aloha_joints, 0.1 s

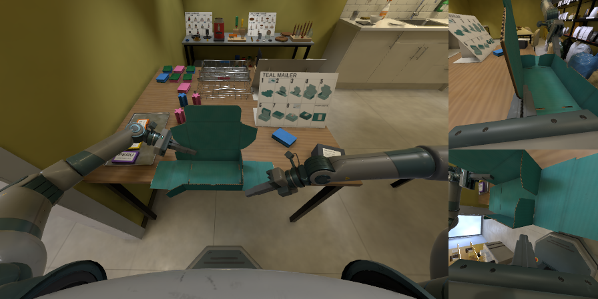R joints 80 60 -117 136 -110 24 -104, 377 -98 838, 1 74 -68, -1 -68 -74, 0. L joints 45 49 -58 90 126 -60 -73, 581 144 847, -5 -91 -42, -99 1 10, 3. Torso joints 681. Base. Head 0 50. Camera 132 0 1401, 64 0 -77, 0 -100 0
[0.792, 0.848, -1.008, 1.577, 2.192, -1.054, -1.275, 0.02, 1.401, 1.041, -2.034, 2.382, -1.912, 0.415, -1.812, 0.00, 0.681, 0.000, 0.000, 0.000, -0.001, 0.873]

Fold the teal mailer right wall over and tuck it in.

[0.791, 0.849, -1.006, 1.577, 2.193, -1.053, -1.281, 0.01, 1.457, 1.139, -2.150, 2.331, -1.656, 0.371, -2.161, 0.00, 0.681, 0.000, 0.000, 0.000, -0.001, 0.873]
